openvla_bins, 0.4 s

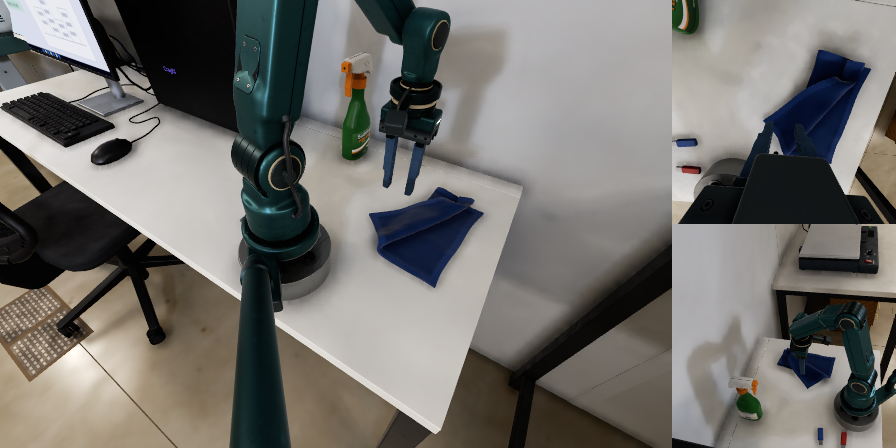R 111 -71 529, 1 70 71, 85 37 -37, 30. Camera 408, 0 -70 -71

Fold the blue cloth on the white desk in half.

113 138 137 128 126 125 97
